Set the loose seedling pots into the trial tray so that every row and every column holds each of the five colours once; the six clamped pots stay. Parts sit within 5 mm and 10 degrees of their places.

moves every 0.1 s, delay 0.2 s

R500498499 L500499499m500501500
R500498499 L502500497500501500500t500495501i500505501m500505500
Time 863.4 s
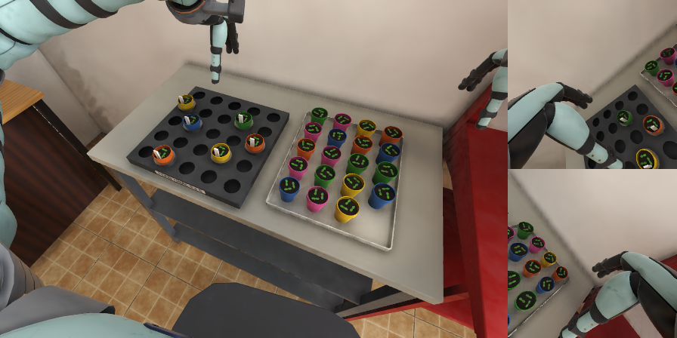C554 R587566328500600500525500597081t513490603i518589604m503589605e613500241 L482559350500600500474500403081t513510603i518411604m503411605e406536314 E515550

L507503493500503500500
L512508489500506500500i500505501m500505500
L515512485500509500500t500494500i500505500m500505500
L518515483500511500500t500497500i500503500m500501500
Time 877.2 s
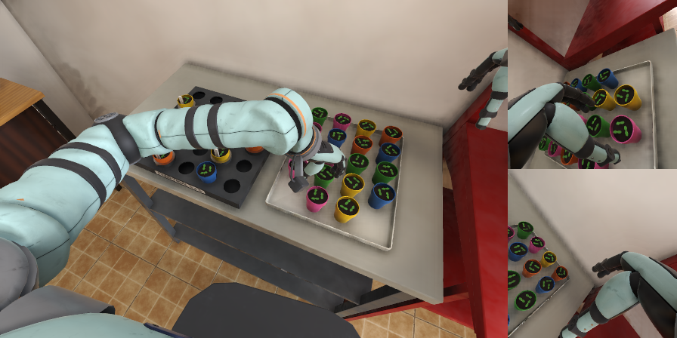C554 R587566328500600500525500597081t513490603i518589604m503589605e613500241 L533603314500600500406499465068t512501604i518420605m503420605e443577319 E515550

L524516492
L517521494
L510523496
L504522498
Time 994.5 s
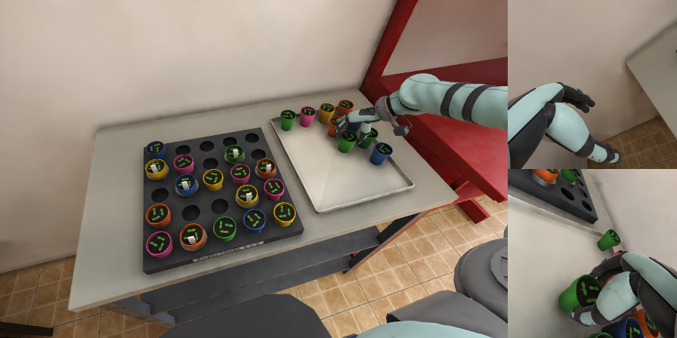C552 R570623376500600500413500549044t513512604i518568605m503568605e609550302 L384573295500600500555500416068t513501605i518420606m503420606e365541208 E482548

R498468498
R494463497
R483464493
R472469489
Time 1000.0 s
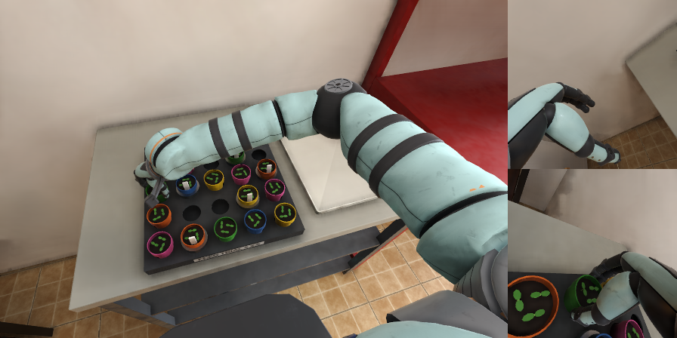C552 R441624326500600500413500549047t512510605i518570605m503570605e533560324 L384573295500600500555500416068t513501605i518420606m503420606e366541208 E482548

Rt500493500i500505500m500506500
Rt500489500i500510500m500510500
Ri500508500m500508500
hold
hold
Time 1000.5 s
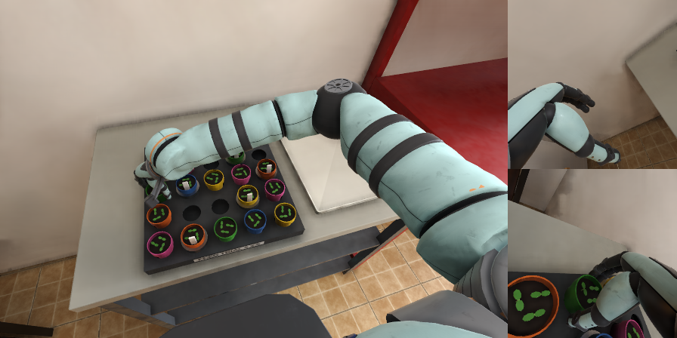C552 R441625326500600500413500549065t512501605i518579606m503579605e533560324 L384573295500600500555500416068t513501605i518420606m503420606e366541208 E482548

hold
R502492500
R502485500
R502479499t500501500
R503474500
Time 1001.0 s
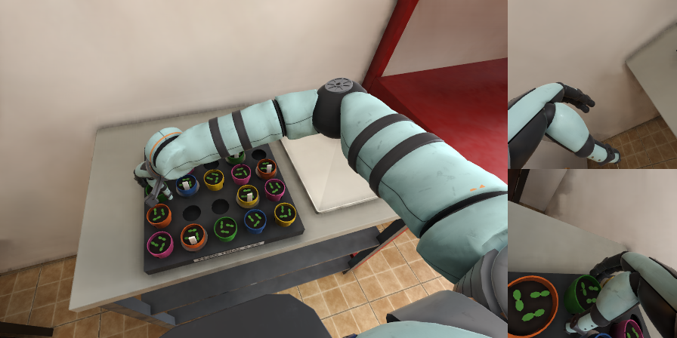C552 R441622327500600500413500549069t512498605i518579605m503580605e534558325 L384573295500600500555500416068t513501605i518420606m503420606e366541208 E482548

R509470502
R517468505
R530474509
R540481513e538482504
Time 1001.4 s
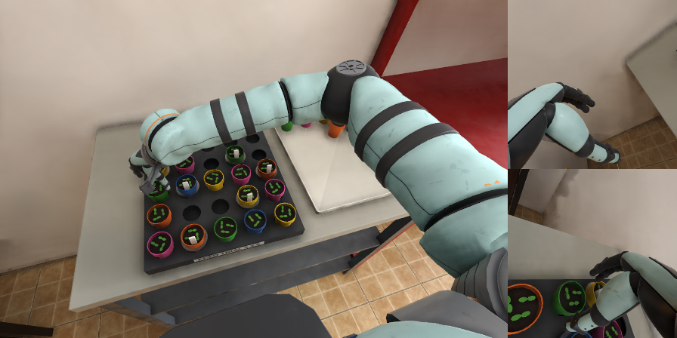C552 R444611328500600500413500549068t512499605i518580605m503580605e538550327 L384573295500600500555500416068t513501605i518420606m503420606e366541208 E482548

R546489516
R548496518
R548499518
R548499517
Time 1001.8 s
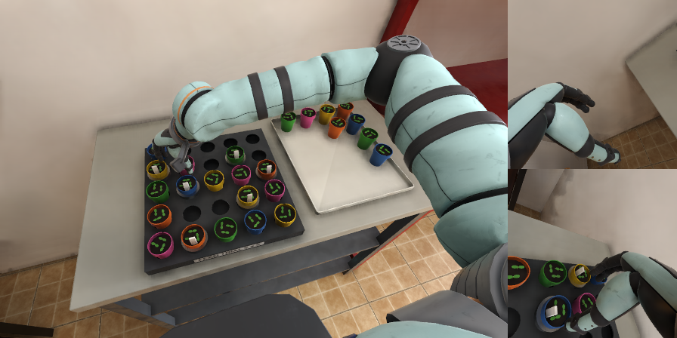C552 R461605334499600501413499549068t512499605i518580605m503580605e557545328 L384574295500600500555500416068t513501605i518420606m503420606e366541209 E482548

R549500517
R550500517
R550500516
R550501516
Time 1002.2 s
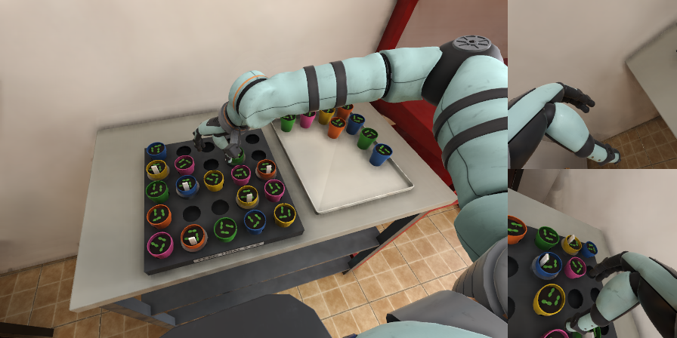C552 R482605342499600501413499549068t512499605i518580605m503580605e577544324 L384574295500600500555500416068t513501605i518420606m503420606e366541208 E482548

R549500516
R549498516
R548498516
R548499515
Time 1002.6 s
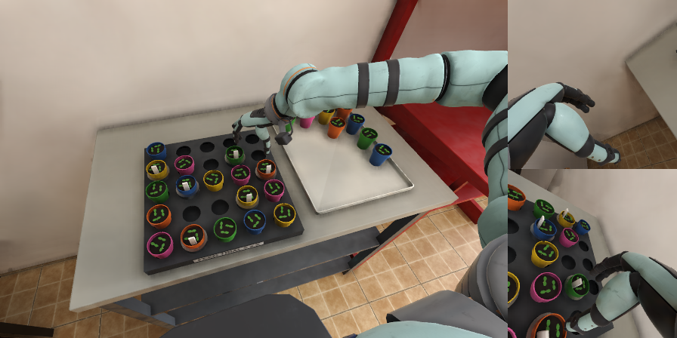C552 R504605350499600500413499549068t512499605i518580605m503580605e594541315 L384574295500600500555500416068t513501605i518420606m503420606e365541208 E482548

R548499515
R548499515
R549499516
R549498517
